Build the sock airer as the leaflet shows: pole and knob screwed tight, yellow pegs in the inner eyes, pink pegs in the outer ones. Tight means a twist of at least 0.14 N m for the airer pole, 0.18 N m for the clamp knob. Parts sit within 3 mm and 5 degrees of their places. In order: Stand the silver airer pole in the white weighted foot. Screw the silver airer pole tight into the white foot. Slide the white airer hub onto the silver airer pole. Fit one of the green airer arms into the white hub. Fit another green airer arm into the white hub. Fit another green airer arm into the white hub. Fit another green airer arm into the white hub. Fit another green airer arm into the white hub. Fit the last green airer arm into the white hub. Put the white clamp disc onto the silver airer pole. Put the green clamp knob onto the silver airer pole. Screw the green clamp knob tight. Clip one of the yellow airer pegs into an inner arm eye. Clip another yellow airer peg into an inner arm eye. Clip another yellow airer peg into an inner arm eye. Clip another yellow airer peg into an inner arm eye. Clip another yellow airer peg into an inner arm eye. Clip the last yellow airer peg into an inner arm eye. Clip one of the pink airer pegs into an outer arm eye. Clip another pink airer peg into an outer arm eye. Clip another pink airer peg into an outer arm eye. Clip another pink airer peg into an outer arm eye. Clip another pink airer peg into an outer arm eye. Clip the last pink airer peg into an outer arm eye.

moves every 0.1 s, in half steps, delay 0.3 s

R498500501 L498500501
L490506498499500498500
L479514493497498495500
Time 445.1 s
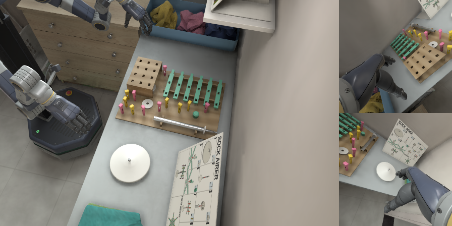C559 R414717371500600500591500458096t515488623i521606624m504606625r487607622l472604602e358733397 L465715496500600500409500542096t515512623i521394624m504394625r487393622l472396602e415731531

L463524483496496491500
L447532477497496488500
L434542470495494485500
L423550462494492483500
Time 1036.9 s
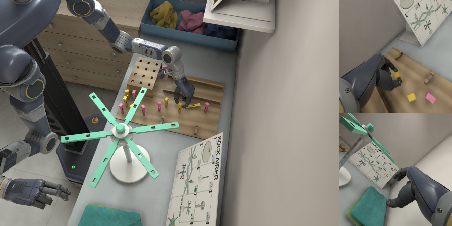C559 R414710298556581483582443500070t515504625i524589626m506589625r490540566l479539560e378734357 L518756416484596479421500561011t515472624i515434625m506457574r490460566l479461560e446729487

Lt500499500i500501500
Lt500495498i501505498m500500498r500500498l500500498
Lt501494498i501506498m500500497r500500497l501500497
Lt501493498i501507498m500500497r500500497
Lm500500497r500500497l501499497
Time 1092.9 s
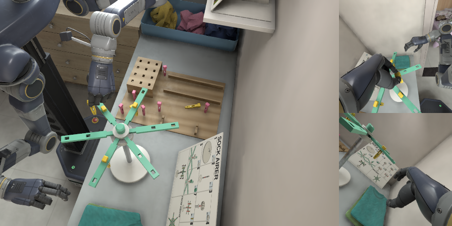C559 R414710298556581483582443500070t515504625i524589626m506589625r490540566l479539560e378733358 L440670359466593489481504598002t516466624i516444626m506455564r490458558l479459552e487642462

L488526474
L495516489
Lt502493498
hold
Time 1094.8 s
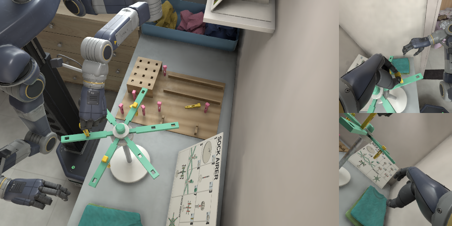C559 R414710298556581483582443500070t515504625i524589626m506589625r490540566l479539560e378733357 L435678346466593489481505598002t516466624i516444626m506455564r490458558l479459552e483645447

L497506503
L497506503
L499508502
L499510502
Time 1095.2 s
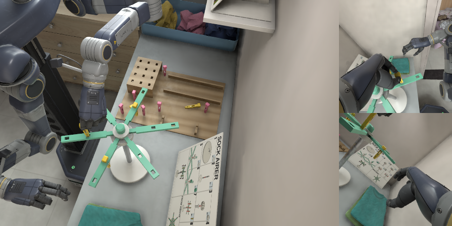C559 R414710298556581483582443500070t515504625i524589626m506589625r490540566l479539560e378733357 L435678346466593489481505598002t516466624i516444626m506455564r490458558l479459552e483645447

L499510502
L498510501
L498512501
L498512501
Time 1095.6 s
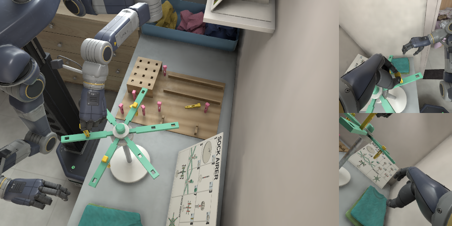C559 R414710298556581483582443500070t515504625i524589626m506589625r490540566l479539560e378733357 L435679346466594489481505598002t516466624i516444626m506455564r490458558l479459552e484645447

L499514502e501498502
L499514502
L499514502
L499514502
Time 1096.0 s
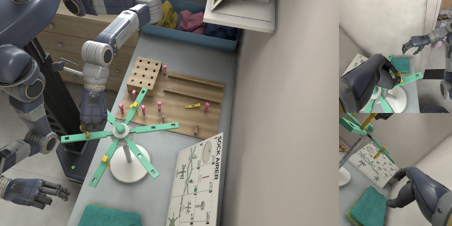C559 R414710298556581483582443500070t515504625i524589626m506589625r490540566l479539560e378733357 L435682346466593489481505598002t516466624i516444626m506455564r489458558l479459552e484647447

L501514502
L501514502
L499514502
L498514501
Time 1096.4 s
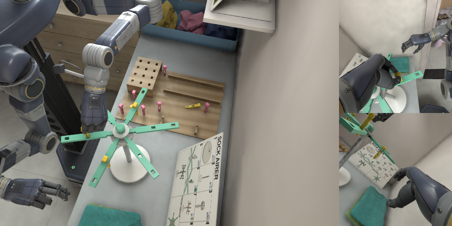C559 R414710298556581483582443500070t515504625i524589626m506589625r490540566l479539560e378733357 L435684346466593489481505598002t516466624i516444626m506455564r489458558l479459552e484647447

L498514501
L499514502
L499514504
L499514502
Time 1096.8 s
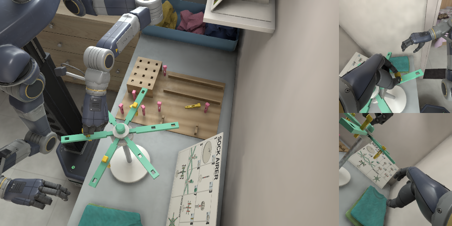C559 R414710298556581483582443500070t515504625i524589626m506589625r490540566l479539560e378733357 L435687346466593489481505598002t516466624i516444626m506455564r489458558l479459552e484648447

L499514502
L499514502
L499514504
L497512503
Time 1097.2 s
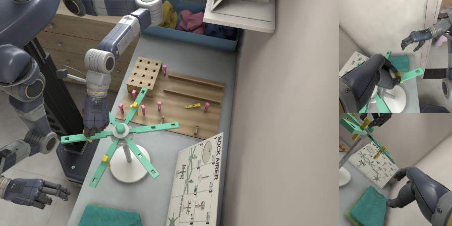C559 R414710298556581483582443500070t515504625i524589626m506589625r490540566l479539560e378733357 L435689346466593489481505598002t516466624i516444626m506455564r489458558l479459552e484650447

L499512502
L499514502e500498500
L499514502
L496510501
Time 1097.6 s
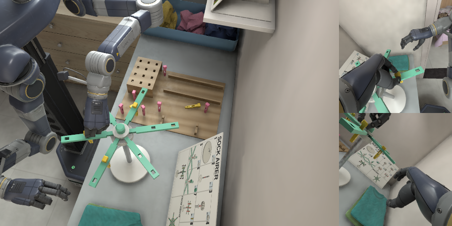C559 R414710298556581483582443500070t515504625i524589626m506589625r490540566l479539560e378733357 L435692346466594489481505598002t516466624i516444626m506455564r489458558l479459552e485651447

L496508501
L498506501
L501506502
L501508502
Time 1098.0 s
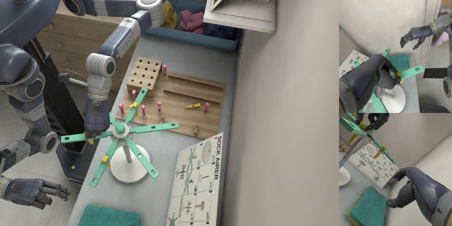C559 R414710298556581483582443500070t515504625i524589626m506589625r490540566l479539560e378733358 L435694346466593489481505598002t516466624i516444626m506455564r489458558l479459552e485651447

hold
L499500502
hold
hold
